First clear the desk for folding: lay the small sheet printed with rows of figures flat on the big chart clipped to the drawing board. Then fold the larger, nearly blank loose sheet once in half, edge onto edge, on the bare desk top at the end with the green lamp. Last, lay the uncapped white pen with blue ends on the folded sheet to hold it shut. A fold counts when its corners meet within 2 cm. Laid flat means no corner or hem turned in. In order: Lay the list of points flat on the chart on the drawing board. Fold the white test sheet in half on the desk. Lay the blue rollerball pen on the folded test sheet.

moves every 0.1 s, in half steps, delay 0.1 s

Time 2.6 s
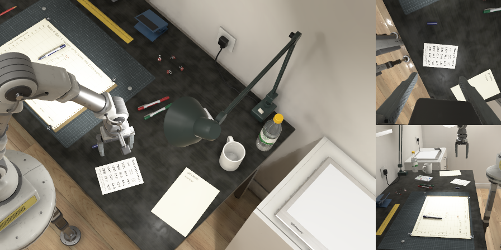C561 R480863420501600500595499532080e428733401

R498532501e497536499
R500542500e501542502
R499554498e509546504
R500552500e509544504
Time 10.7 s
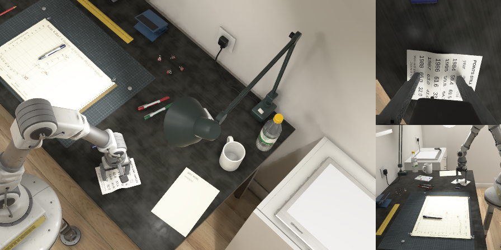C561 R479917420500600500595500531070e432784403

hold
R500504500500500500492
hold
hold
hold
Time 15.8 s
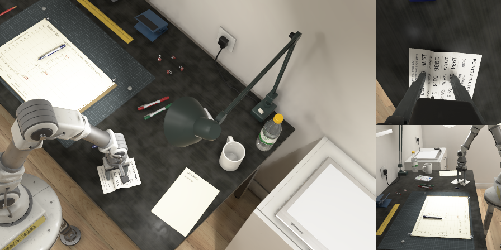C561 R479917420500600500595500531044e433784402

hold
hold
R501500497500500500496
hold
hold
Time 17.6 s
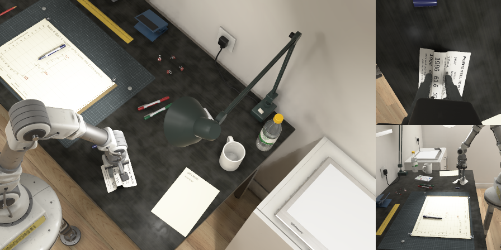C561 R479912420500600500595500531025e428782400

R499458503500500500496
R499452503
R501446502
R503440501
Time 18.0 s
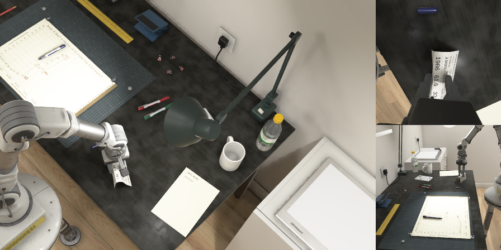C561 R479903420500600500595499531025e422779398

R504452498
R502476499
hold
R500500500498500501504
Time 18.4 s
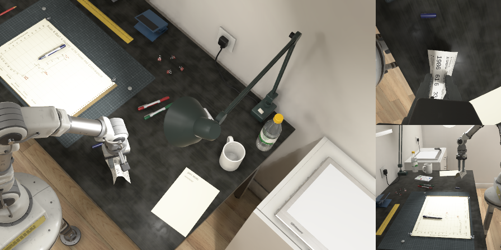C561 R480893420500600500595499531025e416777395

hold
hold
R500500500500500500496
hold
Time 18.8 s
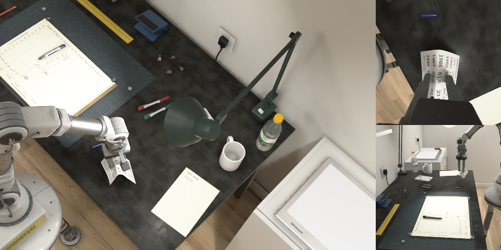C561 R480893420500600499595500531029e416777395

hold
hold
hold
R498526496502502499537
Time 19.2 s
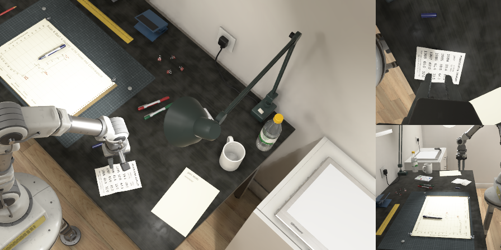C561 R480893420500600499595500531025e416777395

R495554491502504499500
R495578487500506500500
R498584488500506500500
R500572491500504500500
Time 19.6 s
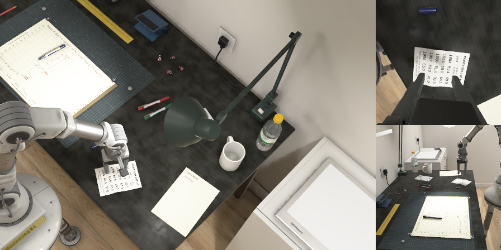C561 R479903419500600500596500528059e422779397

R501554493500502500500
R501536497
R499524498
hold
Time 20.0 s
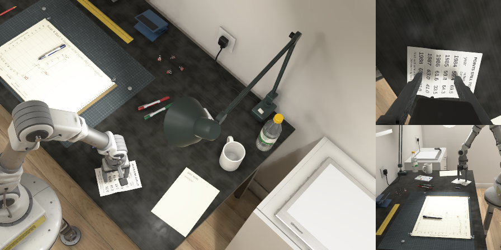C561 R479916417500600500596500526062e431783401

hold
R500500500
hold
R500502500
R498506501
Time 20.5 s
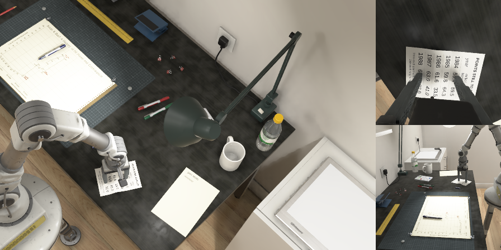C561 R479917417500600500596500526062e432784401

R497508499
R497508499
R498508501500500500490
R498508501500500500490
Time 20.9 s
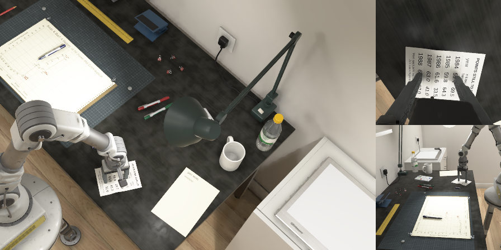C561 R479917417500600500596500526060e432784401

hold
R500508500500500500503
R498508501500500500496
R497508499
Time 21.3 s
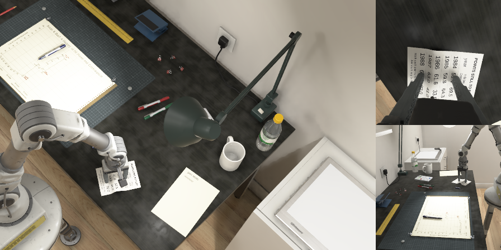C561 R479917417500600500596500527053e432784401

hold
hold
R497508499500500500492
hold
hold
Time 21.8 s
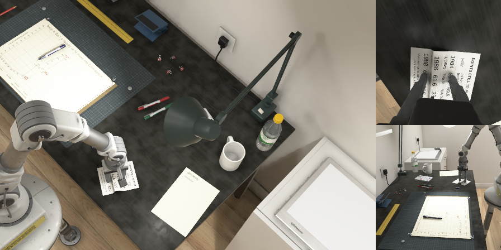C561 R479917417500600500596500527041e432784401

R500508500
R500508500500500500495
hold
R500506500
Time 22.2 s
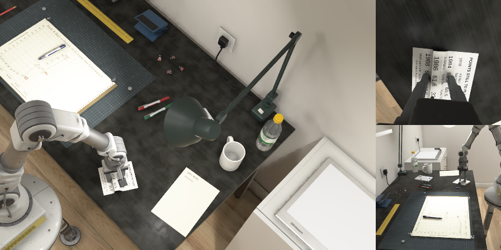C561 R479917417500600500596500527036e432784401

hold
R500506500500500500494
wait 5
R500506500500500500494
R499504498500500500490
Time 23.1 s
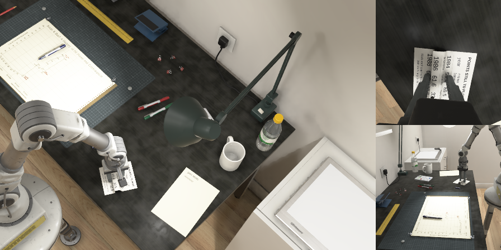C561 R479917417500600500596500527030e432784401

R497502499
R498500501500500500497
R500498500
R500496500
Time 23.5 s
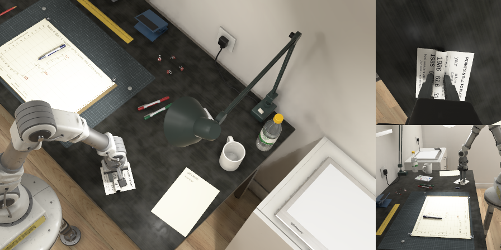C561 R478917417500600500596500527019e432784401

R502490499
R502486499
R502480499
R500478500500500500504
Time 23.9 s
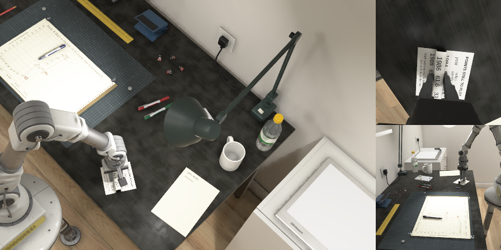C561 R479916417500600500596500527018e431783401

R500484500
R500494500500500500495
hold
hold
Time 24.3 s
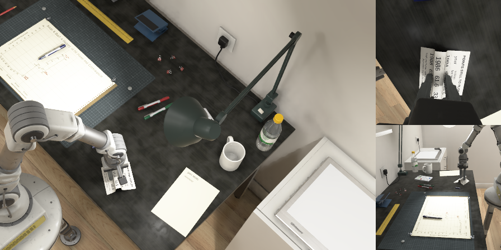C561 R479912417500600500596500527020e428782399

hold
hold
R499478503
R497452506
R493434508500500500504
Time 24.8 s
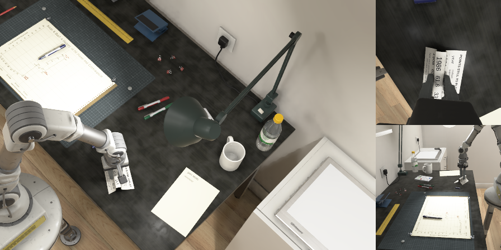C561 R479909417500600500596500527018e427781399

R489432510
R483436520
R480448531498504501496
R473468539498514501500
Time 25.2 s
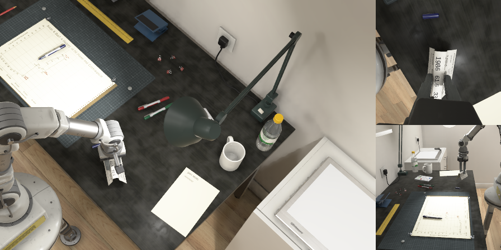C561 R476895421501600500597499526022e416777395

R468486546501526502500
R456494562501532502500
R446498578500534500500
R442500587500536500500
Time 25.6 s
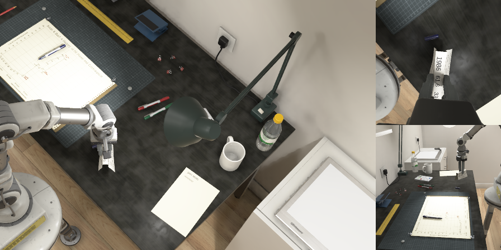C561 R468892432500600500600500507018e411776395

R442502587500536500500
R440504588501536502504
R441504585501536502500
R442500587502534499497
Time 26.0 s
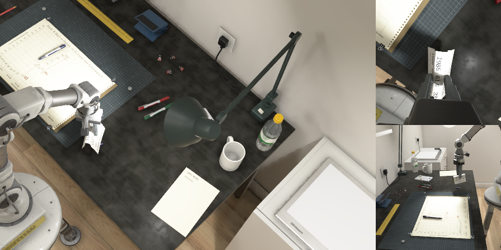C561 R455892451500600499598500481022e410777400

R441498590502534499500
R442498587501536502500
R439500586501536502500
R438500584500536500500
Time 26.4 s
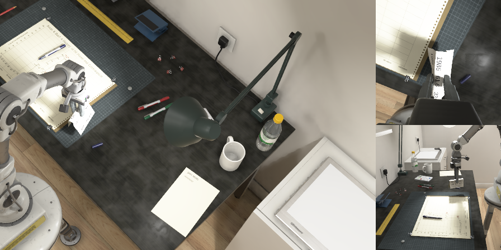C561 R442892470500600499590500456019e410778407

R440500583500536500500
R448502573500534500500
R456502559503532501500e489512540
R458508554503520501500
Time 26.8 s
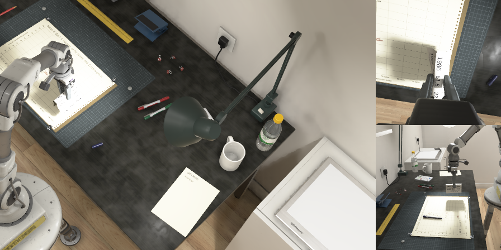C561 R430892486500600499576499435019e410781417

R456516550
R459524542
R465526536
R480518522
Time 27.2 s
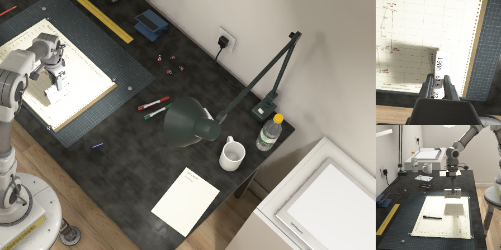C561 R421896496500600499572500431019e408784425

hold
hold
hold
hold
R492512506
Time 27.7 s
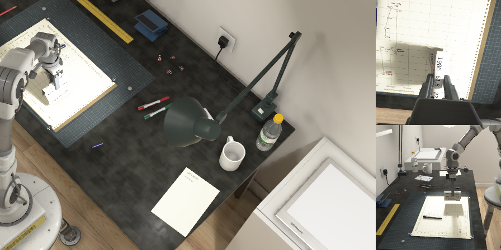C561 R419897498500600500572500431019e408786428

R484522513
R477524521
R475520525
R473518526
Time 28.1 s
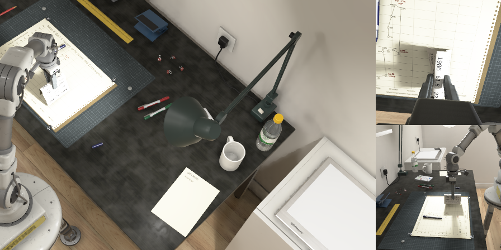C561 R416901501500600500572500431019e407787431

R473516526
R480516522
R488514515
R499512503
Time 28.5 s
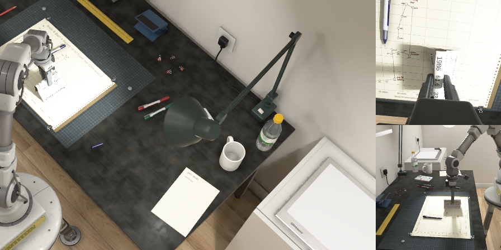C561 R411905506500600500572500431019e406790437

R511512490
R519512481
R521514480
R516514483
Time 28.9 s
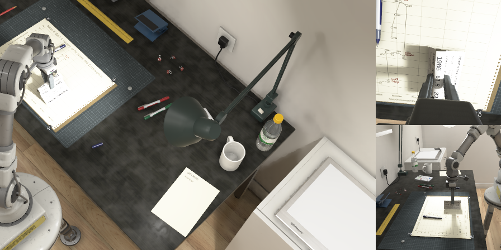C561 R413908503500600500572500431019e407791437

R510514488
R506508495
hold
hold
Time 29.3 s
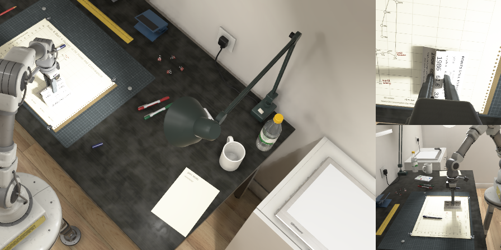C561 R415910501500600500572500431019e408791437

hold
R500510500500502500507
R502520499500502500521
R502518499
R502512499500500500516
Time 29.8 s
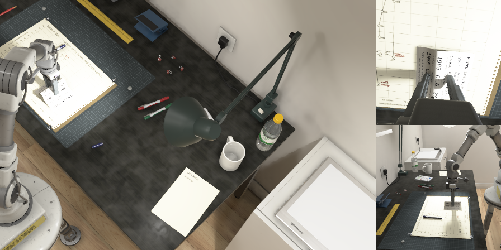C561 R415912501500600500572500430040e408792438

R502506499
hold
hold
R500500500500500500516
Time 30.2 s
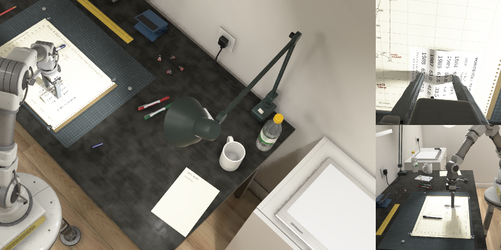C561 R416914501500600500572500430056e409792438

R500498500
R500496500
hold
hold
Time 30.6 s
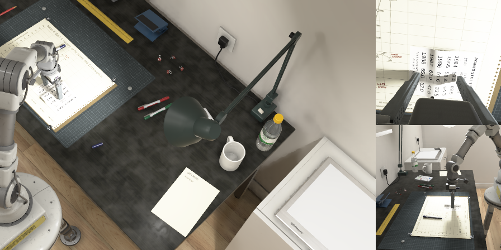C561 R416913501500600500572500430072e409792438

hold
R502474499500500500508
R506448495
R516428487
R522428482
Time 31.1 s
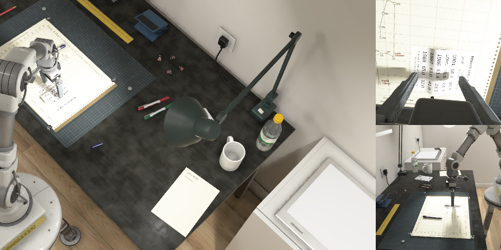C561 R416908501500600500572500430080e408790435

R515452485
hold
hold
hold
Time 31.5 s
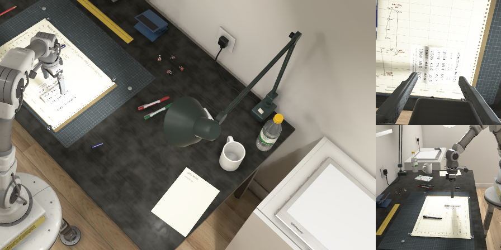C561 R419898498500600500572500430080e408786428

R520500483500508500500
R545498461500518500500
R568498444500528500500
R577500439500532500500
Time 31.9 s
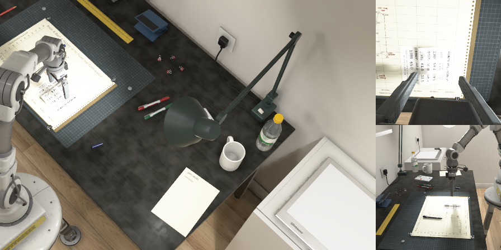C561 R426897493500600500565500424080e409785426

R584498431500534500500
R585496426500534500500
R586492428499534498500
R587492429497536499500
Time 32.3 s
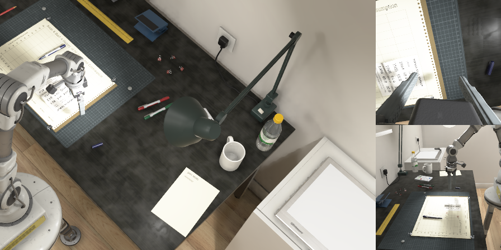C561 R444897478500600500544500410080e412782418

R584494429498536501500
R582498428500534500500
R581502426500534500500
R580504429499534498500
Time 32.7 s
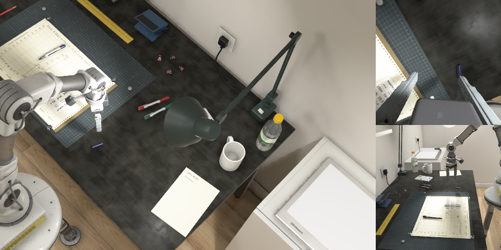C561 R462896462499600500519500402080e415781413

R581506430499534498500
R581504430499534498500
R581506430500530500500
R583506429500526500500
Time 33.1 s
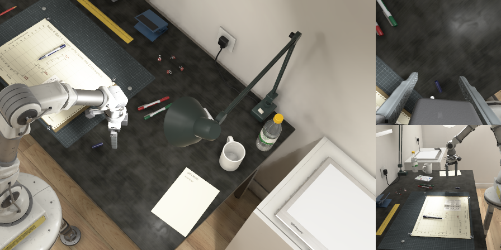C561 R479897448500600500494500400080e421781411

R585504430500524500500
R585502433499522498500
R585504435499522498500
R588508436500522500500
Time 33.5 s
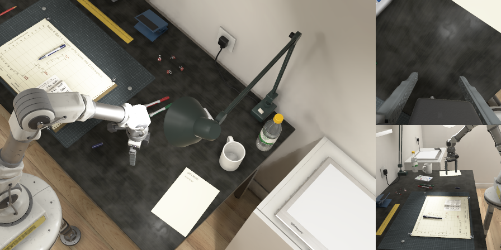C561 R497898433500600500477500403080e430785410

R589510433500522500500
R586510432499524498500
R584512431499524498500
R584514431500522500500
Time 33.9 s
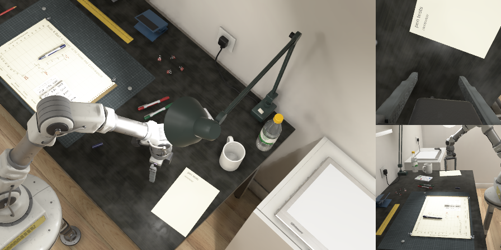C561 R516900418500600500460500408080e442791409

R583508434500522500500
R581504439499522498500
R570504448499520498500
R554506460500514500500
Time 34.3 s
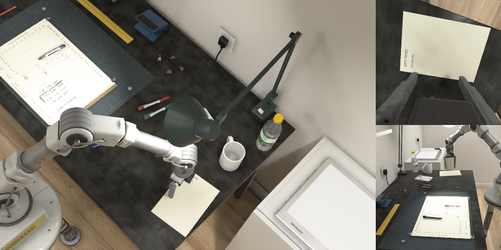C561 R534901405499600500446499416080e455800407

R529504478499508498500
R510502493
hold
hold
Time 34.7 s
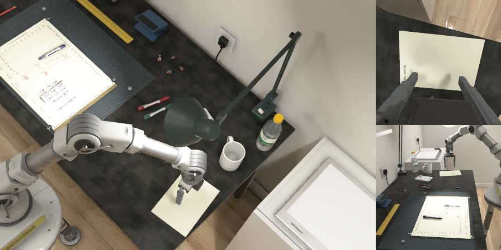C561 R539902401500600499441499419080e461805405

R502522495
R503544489
R507556487501502502500
R509554491
